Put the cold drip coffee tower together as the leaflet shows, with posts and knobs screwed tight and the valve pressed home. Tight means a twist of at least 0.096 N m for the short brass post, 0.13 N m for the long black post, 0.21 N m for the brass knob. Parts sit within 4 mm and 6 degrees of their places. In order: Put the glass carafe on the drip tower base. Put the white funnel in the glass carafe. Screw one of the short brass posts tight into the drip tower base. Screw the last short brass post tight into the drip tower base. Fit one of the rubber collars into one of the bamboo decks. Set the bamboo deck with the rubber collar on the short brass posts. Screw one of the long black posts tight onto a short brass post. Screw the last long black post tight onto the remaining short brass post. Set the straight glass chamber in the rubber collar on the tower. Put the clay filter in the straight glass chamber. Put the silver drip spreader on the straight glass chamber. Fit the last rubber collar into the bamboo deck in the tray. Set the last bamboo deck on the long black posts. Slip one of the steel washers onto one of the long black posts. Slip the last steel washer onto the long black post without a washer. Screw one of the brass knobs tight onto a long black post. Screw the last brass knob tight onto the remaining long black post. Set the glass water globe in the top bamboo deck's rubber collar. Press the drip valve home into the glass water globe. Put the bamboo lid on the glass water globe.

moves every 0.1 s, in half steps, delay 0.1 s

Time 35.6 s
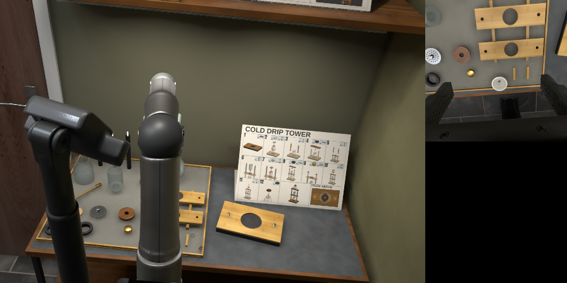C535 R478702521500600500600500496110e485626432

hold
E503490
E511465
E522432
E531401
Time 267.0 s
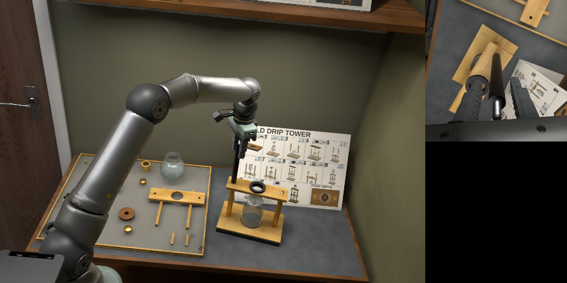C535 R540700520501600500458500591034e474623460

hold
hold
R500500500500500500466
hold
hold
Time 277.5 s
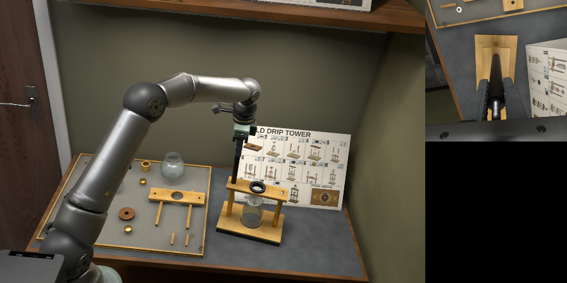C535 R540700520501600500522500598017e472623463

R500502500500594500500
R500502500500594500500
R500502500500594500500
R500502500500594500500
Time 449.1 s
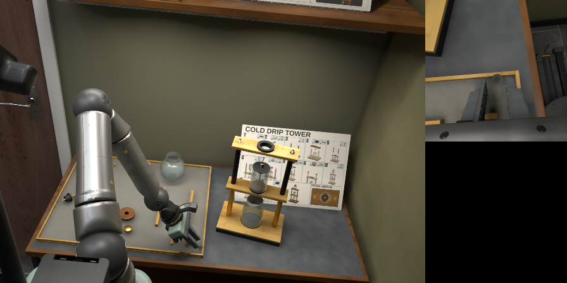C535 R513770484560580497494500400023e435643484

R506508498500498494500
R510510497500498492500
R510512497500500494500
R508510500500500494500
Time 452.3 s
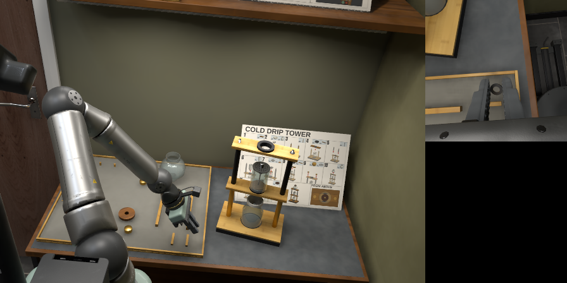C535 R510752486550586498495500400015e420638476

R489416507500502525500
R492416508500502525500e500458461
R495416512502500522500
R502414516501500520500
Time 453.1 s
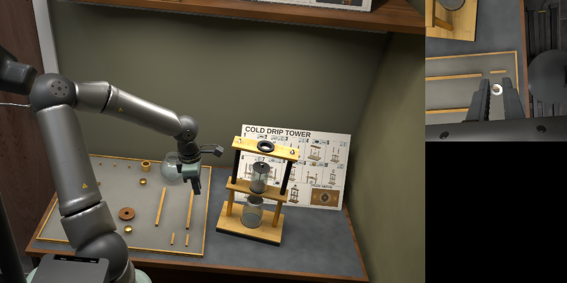C535 R509714491520598499495500400015e421620460

R518416520500500516500
R516416521502500516500
R516418523502500516500
R521424524500500515500e543488505
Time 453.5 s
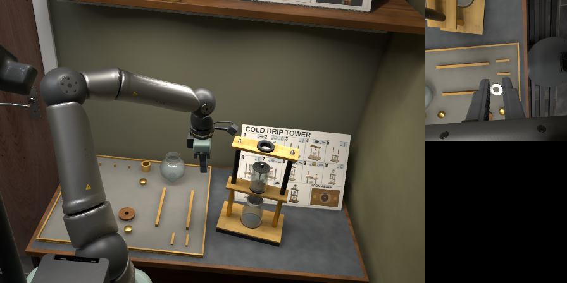C535 R513696496508600500495500400015e429615456

R528432528499500513500
R542452541500500508500
R556472549
R566484555
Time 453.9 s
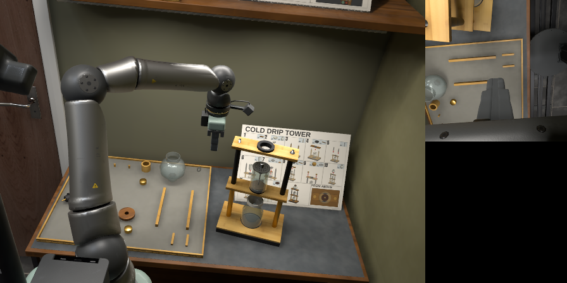C535 R520683503500600500495500400000e439613459

R568486557e565538551
R566490555
R559496551
R543506536
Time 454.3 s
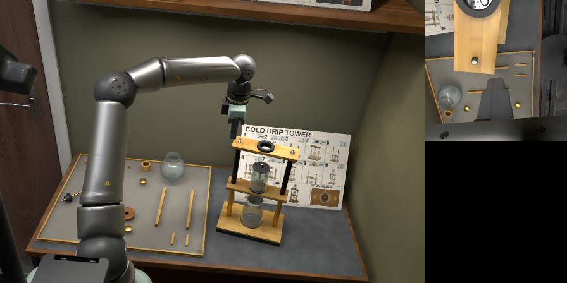C535 R533680514500600499495499400000e454621470

R527514524
R514516515
R510514508
hold
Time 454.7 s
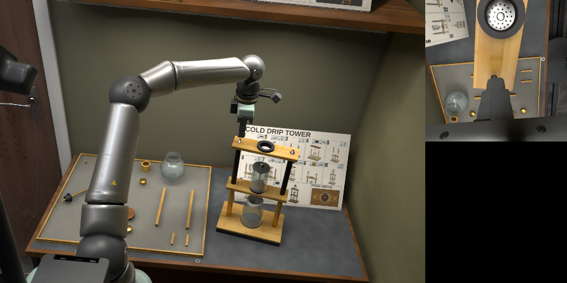C535 R540683520500600500495500400000e461626475

R501502502
hold
hold
R498494501500500500514
R493488498500498500510
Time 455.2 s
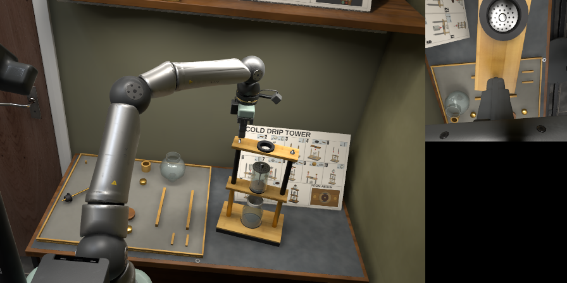C535 R541683520500600500495500400000e462627475

R479488483500494500500
R462494466500490500507
R449502453500484500500e443464465
R442508443500480500509
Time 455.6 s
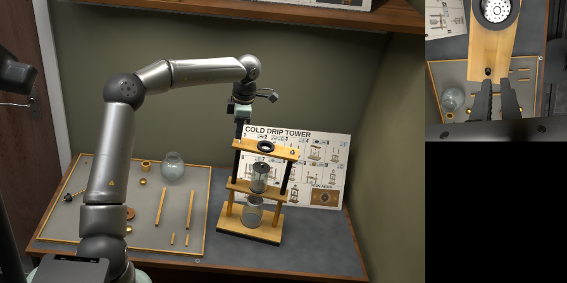C535 R537681518500600500498500400010e457622472

R438510438500478500500
R438510438500476500505e445458440
R447518446498476501500
R459530455498474501500
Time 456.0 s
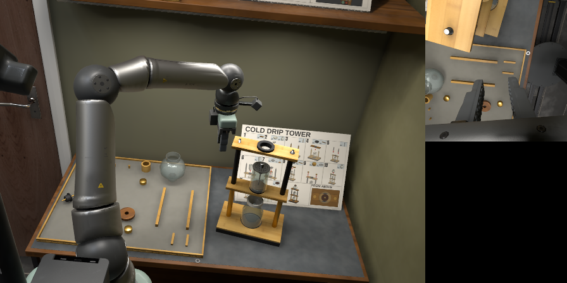C535 R523683504500600501516501401030e444613460

R478542464498468501500
R491552473498466501500
R497558480500466500500
R497556480500466500500
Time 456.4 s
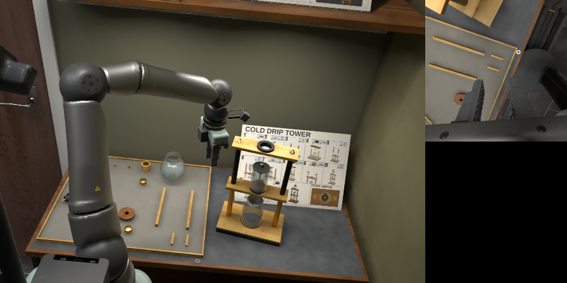C535 R517692495500600500538500408030e441608452

R496556478500464500500
R495558481500464500500e513498501
R495556481500466500500
R494556479500466500500
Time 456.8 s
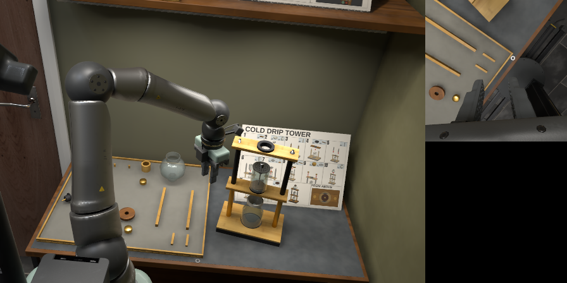C535 R516704491500600500559500419030e445607451

R496556478500464500500
R496556478500464500500
R497558480500466500500
R497558480500466500500
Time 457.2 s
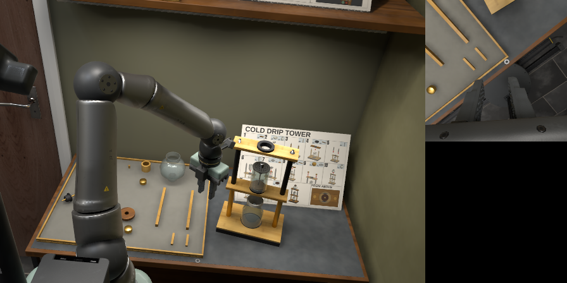C535 R515718486499600500581500441030e449607452

R495556481500466500500
R494556479500464500500e521510517
R496558478499464498500
R496558478499466498500
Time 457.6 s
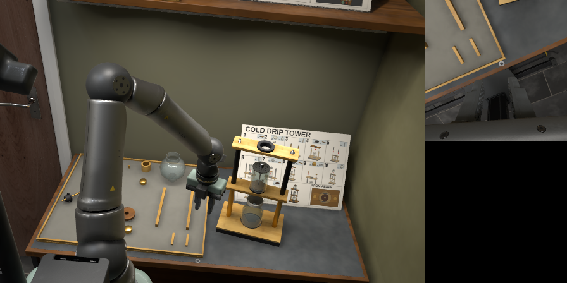C535 R514731482499600500594501465030e455609455

R496562478500470500500
R498568478502474499500
R498576476500480500500
R498578476500486500500
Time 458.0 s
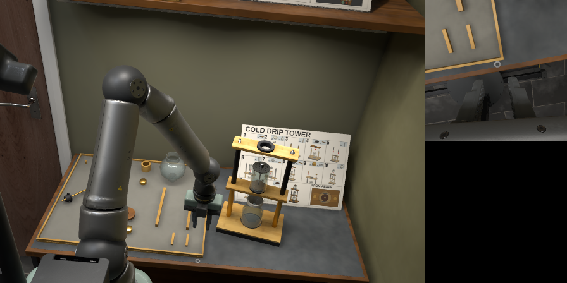C535 R513745477500600500599500488030e463613460

R497572480500492500500e558532526
R500560485500496500503
R498550494
R500542500502498499495
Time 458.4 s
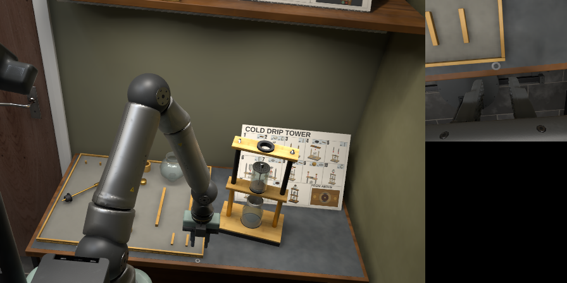C535 R513759473500600499600500495031e476620466

R500532500e531520508
R502522499
R501512502
hold
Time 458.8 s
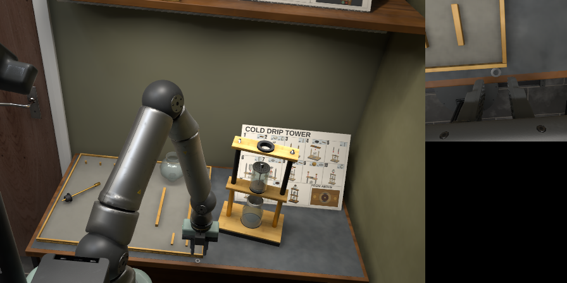C535 R513768472500600500600500496028e483624468

hold
hold
hold
R500504500
R500510500500500500503
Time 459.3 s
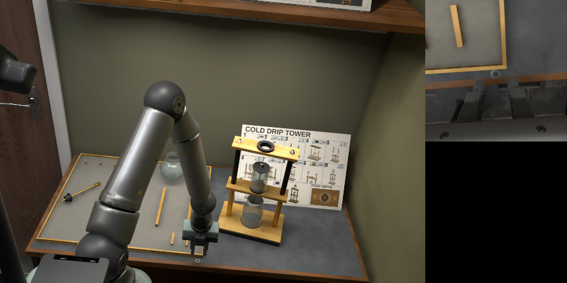C535 R513769473500600500600500496028e484624468

R500516500
R499520498500502500495
R499522498
R500522500
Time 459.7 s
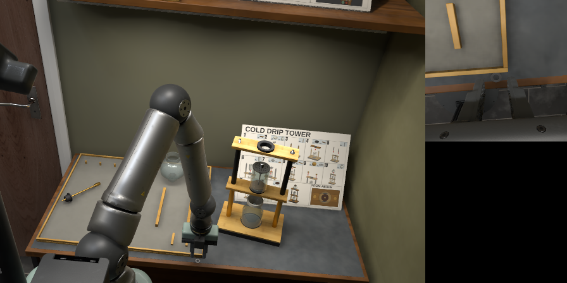C535 R513772472500600500600500496027e487627468

R500518500
R500512500
R500506500
R500502500
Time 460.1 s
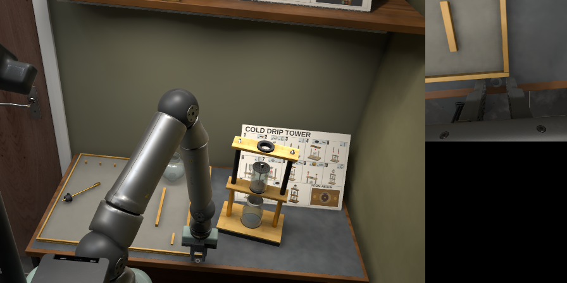C535 R513776472500600500600500495025e492629468

hold
hold
R500502500
R500504500
R500506500
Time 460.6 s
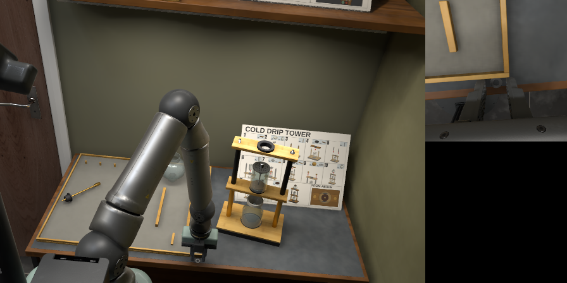C535 R513777472500600500600500495025e493629468

R500506500
R501504502
R501502502
R498502501
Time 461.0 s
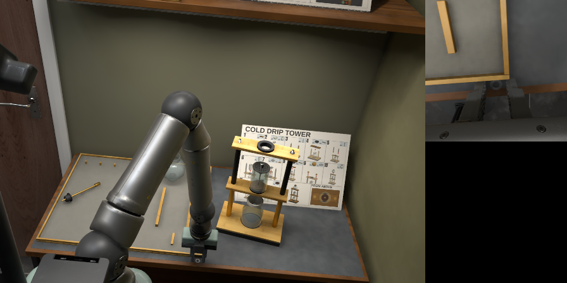C535 R513778473500600500600500495025e494630468

hold
R500500500
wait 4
R500502500
hold
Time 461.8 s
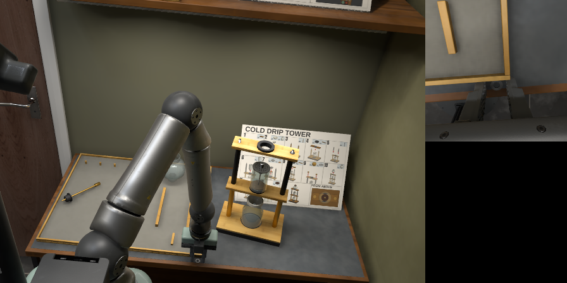C535 R513778473500600500600500495025e494630468

hold
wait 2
R500502500
hold
hold
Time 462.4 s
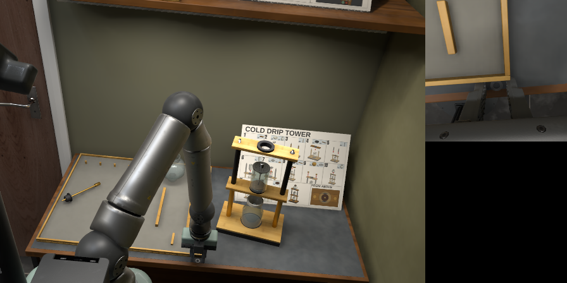C535 R513778473500600500600500495025e495631468

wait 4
R500502500
hold
R500502500
hold
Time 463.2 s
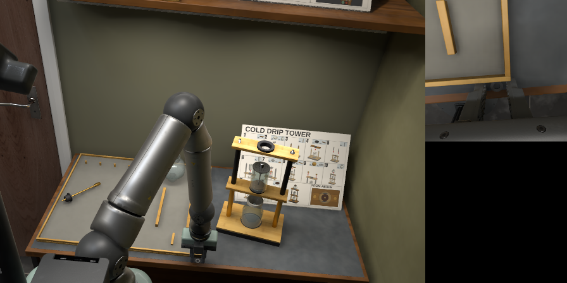C535 R513779473500600500600500495025e495631468

hold
hold
R500502500
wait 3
R500500500
hold
hold
R502500499500500500495
hold
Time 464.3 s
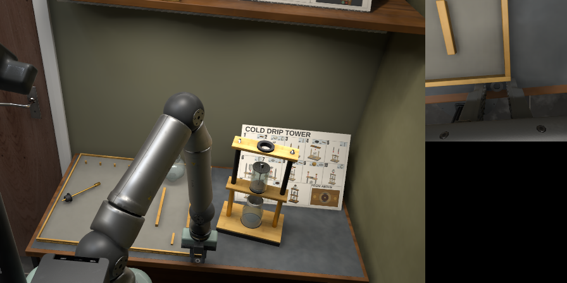C535 R513779473500600500600500495023e495631468

R500500500500498500495
hold
R500500500500500500495
hold
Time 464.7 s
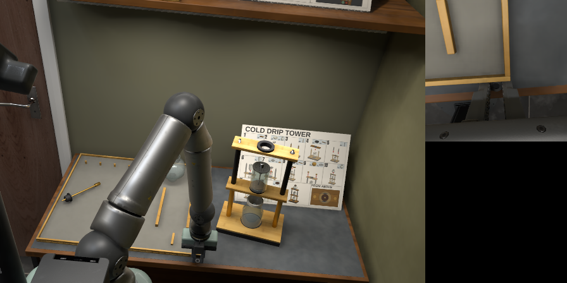C535 R513779472500600500600500496014e496631468

R500500500500500500495
hold
hold
R500490500
R500480500
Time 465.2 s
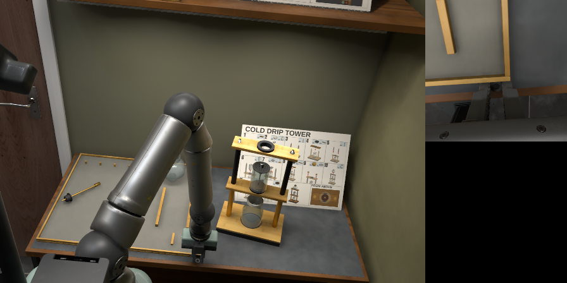C535 R513779472500600500600500496014e496631468

R500470500
R500462500
R501450504500502500500
R502440508
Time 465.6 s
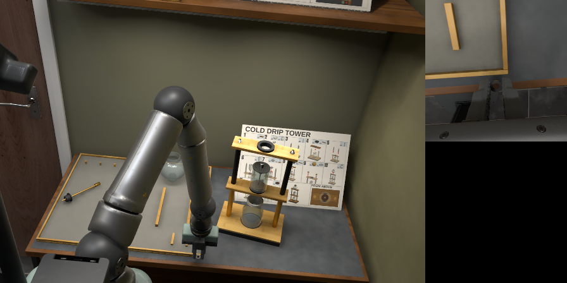C535 R513772473500600500600500496014e488626468

R505428513498504501500
R508420516498506501500
R509416518500506500500e429464475
R511414518500506500500
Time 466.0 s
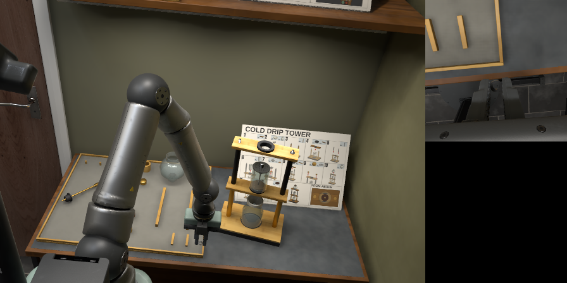C535 R514757475500600500600500493014e472618465

R509414518500506500500
R511414518500506500500
R510414516498506501500
R511412518498506501500e468476463
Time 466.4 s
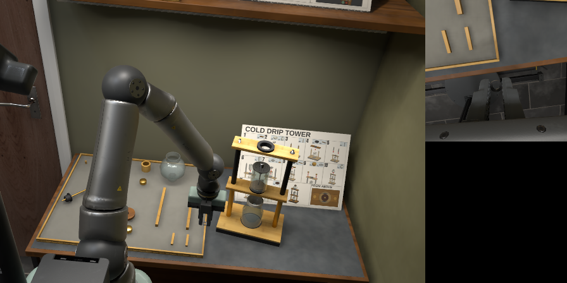C535 R516737479500600500599500488014e461610457

R511414520500506500500
R511414520500506500500
R512416524500506500500
R513420528500508500500e487490481
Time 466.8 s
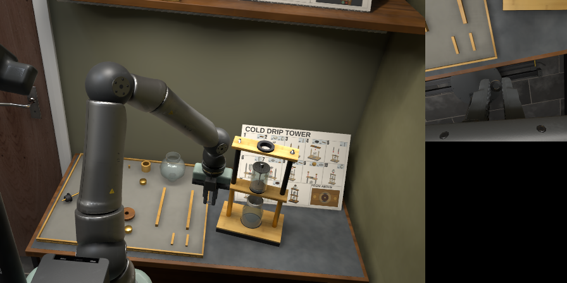C535 R518718483500600500599500484014e455605447

R517420533500508500500
R522422536500508500500
R524422537500510500500
R525424539500510500500
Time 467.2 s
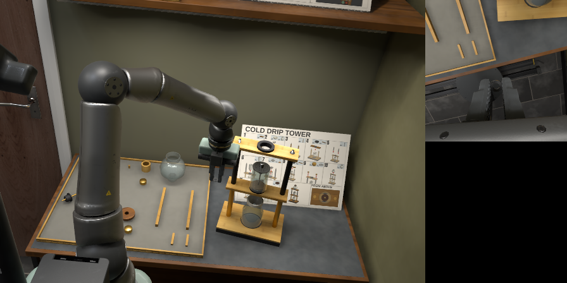C535 R521702489500600500598500479014e454603444

R523430540500508500500
R523442542500508500500
R527462549500508500500e510526547
R531482554500508500500
